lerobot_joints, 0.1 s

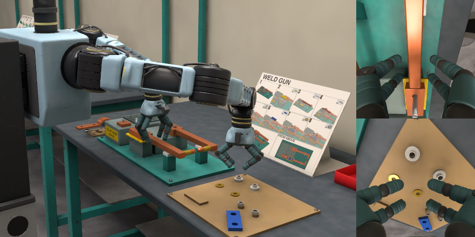R joints 83 52 -101 84 -93 80 -90, 498 -314 51, -11 -6 -99, 54 -84 -1, 32, tips 19 -24 109, 19 24 109, -19 24 109, -19 -23 109. L joints 92 18 -107 99 -92 74 -105, 422 9 89, 2 1 -100, -99 12 -2, 45, tips 19 31 131, 19 -31 131, -19 -30 131, -19 30 131. Torso joints 766. Base. Camera -527 -1288 611, 61 75 -27, 78 -63 1
{"right_j1.pos": 82.7, "right_j2.pos": 51.7, "right_j3.pos": -100.9, "right_j4.pos": 83.7, "right_j5.pos": -92.6, "right_j6.pos": 79.9, "right_j7.pos": -89.9, "right_grip.pos": 28, "right_thumb_x.pos": 18.6, "right_thumb_y.pos": -23.7, "right_thumb_z.pos": 109.1, "right_index_x.pos": 18.6, "right_index_y.pos": 24.1, "right_index_z.pos": 109.4, "right_middle_x.pos": -18.6, "right_middle_y.pos": 24.1, "right_middle_z.pos": 109.3, "right_ring_x.pos": -18.6, "right_ring_y.pos": -23.5, "right_ring_z.pos": 109.1, "left_j1.pos": 92.3, "left_j2.pos": 17.5, "left_j3.pos": -106.6, "left_j4.pos": 98.7, "left_j5.pos": -91.7, "left_j6.pos": 73.9, "left_j7.pos": -105.5, "left_grip.pos": 41, "left_thumb_x.pos": 18.7, "left_thumb_y.pos": 30.8, "left_thumb_z.pos": 130.8, "left_index_x.pos": 18.6, "left_index_y.pos": -30.7, "left_index_z.pos": 131.1, "left_middle_x.pos": -18.6, "left_middle_y.pos": -30.3, "left_middle_z.pos": 131.2, "left_ring_x.pos": -18.6, "left_ring_y.pos": 30.1, "left_ring_z.pos": 131.1, "t1.pos": 765.6, "forward.pos": 0.0, "left.pos": 0.0, "turn_left.pos": 0.0}

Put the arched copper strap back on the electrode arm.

{"right_j1.pos": 81.4, "right_j2.pos": 46.8, "right_j3.pos": -101.8, "right_j4.pos": 78.5, "right_j5.pos": -93.7, "right_j6.pos": 79.5, "right_j7.pos": -98.1, "right_grip.pos": 28, "right_thumb_x.pos": 18.6, "right_thumb_y.pos": -23.5, "right_thumb_z.pos": 108.4, "right_index_x.pos": 18.6, "right_index_y.pos": 23.2, "right_index_z.pos": 108.9, "right_middle_x.pos": -18.6, "right_middle_y.pos": 24.1, "right_middle_z.pos": 108.3, "right_ring_x.pos": -18.6, "right_ring_y.pos": -24.5, "right_ring_z.pos": 109.1, "left_j1.pos": 96.2, "left_j2.pos": 19.5, "left_j3.pos": -104.1, "left_j4.pos": 100.5, "left_j5.pos": -87.3, "left_j6.pos": 77.6, "left_j7.pos": -105.1, "left_grip.pos": 44, "left_thumb_x.pos": 18.7, "left_thumb_y.pos": 32.7, "left_thumb_z.pos": 130.8, "left_index_x.pos": 18.6, "left_index_y.pos": -32.7, "left_index_z.pos": 131.1, "left_middle_x.pos": -18.6, "left_middle_y.pos": -33.3, "left_middle_z.pos": 131.2, "left_ring_x.pos": -18.6, "left_ring_y.pos": 33.0, "left_ring_z.pos": 131.1, "t1.pos": 765.9, "forward.pos": 0.1, "left.pos": -0.2, "turn_left.pos": 0.0}
